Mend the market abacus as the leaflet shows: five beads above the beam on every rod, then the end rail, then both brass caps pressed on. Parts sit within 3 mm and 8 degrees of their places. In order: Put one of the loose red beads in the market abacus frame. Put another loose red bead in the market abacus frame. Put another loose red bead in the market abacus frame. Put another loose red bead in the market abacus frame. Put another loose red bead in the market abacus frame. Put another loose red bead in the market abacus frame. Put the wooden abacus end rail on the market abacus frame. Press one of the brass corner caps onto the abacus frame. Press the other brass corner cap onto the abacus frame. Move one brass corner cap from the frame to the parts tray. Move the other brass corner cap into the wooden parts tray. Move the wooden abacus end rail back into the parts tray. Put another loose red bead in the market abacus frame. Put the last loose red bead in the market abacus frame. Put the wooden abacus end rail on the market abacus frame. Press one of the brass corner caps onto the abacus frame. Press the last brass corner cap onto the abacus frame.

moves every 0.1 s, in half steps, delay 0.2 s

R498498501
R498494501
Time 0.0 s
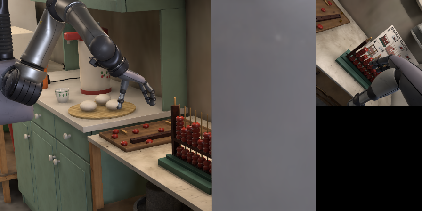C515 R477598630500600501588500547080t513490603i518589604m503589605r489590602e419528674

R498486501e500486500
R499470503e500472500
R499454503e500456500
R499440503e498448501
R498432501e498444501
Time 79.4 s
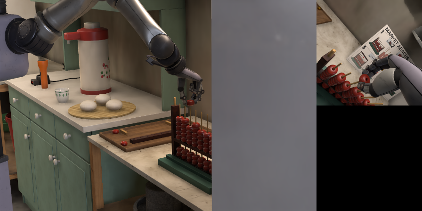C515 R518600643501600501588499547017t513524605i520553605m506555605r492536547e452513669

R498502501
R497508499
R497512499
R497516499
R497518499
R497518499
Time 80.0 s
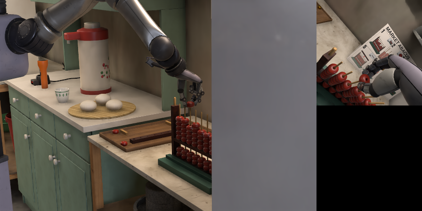C515 R518601643501600501589499547017t513524605i520553605m506555605r492536547e453514669

R496518502
R496518502m499493498
R498516501
R498512501
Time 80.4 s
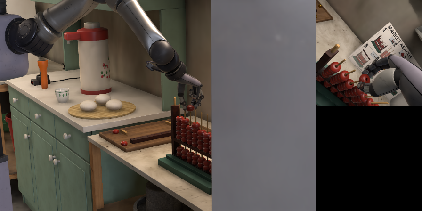C515 R518604643501600501588499547017t513524605i520553605m506555605r492536547e453515668

R498510501
hold
hold
hold
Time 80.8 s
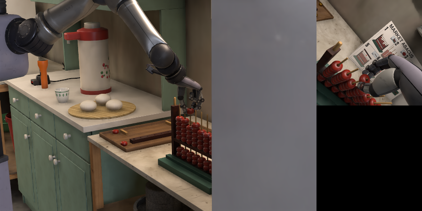C515 R518607643501600501589499547017t513524605i520553605m505555605r492536547e454516667

hold
Rt501509498i500496499m500495498
Rt500503499i500499499m500498499
Rt500499500i500501500m500501500
Rt500498500i500502500m500502500
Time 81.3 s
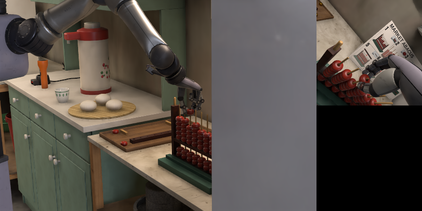C515 R518607643501600501589499547017t513524605i520553605m505555605r492536547e454517667

Rt500497500i500503500m500503500
Rt500496500i500504500m500504500
Rt500490500i500511500m500510500r500499504
Rt500492500m500507500r500498505
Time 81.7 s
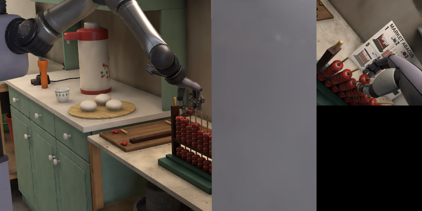C515 R518607642501600501589499547022t513522605i520555605m505558605r492536547e454517667

Rr500498506
Rr500499504
Rr500500503
hold
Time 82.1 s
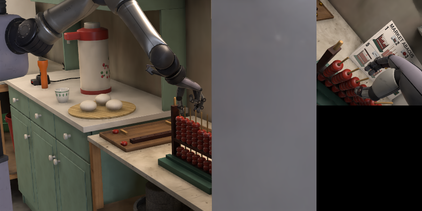C515 R518607642501600501589499547039t513514605i520566605m505565605r492534553e454517667

Rm501500500
Rr500500501
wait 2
R498492501
R498486501
R498474501
R498462501
